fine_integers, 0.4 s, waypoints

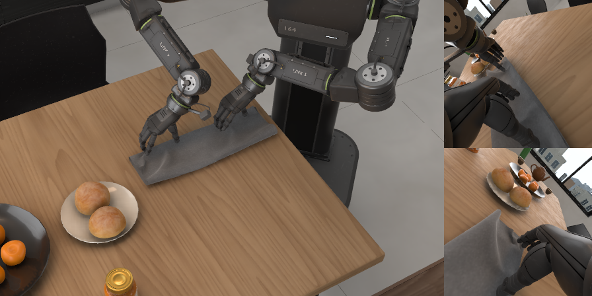R 511 -316 35, 2 -2 -100, 70 -71 2, 77, tips 12 -5 105, 18 85 106, 3 84 106, -11 83 103, -25 83 89. L 359 -167 35, 2 -1 -100, -69 72 -2, 74, tips 13 5 105, 18 -81 107, 3 -83 106, -11 -83 103, -25 -83 89. Camera 1754 118 1490, -65 -14 -74, -26 97 4
51091,-31585,3530,28833,11870,120,7660,1232,-497,10485,1760,8495,10560,326,8350,10591,-1069,8285,10316,-2459,8295,8855,35941,-16678,3496,-11669,29054,-299,7427,1278,489,10493,1781,-8137,10656,347,-8259,10574,-1085,-8282,10275,-2458,-8276,8864

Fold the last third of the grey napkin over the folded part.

56060,-28305,5253,28831,11864,116,7864,1291,-535,10421,1752,8536,10568,329,8534,10484,-1066,8614,10242,-2334,8500,8790,38296,-11304,5103,-12006,28931,-311,7933,1275,674,10459,1789,-8461,10509,351,-8479,10522,-1082,-8541,10198,-2304,-8490,8725
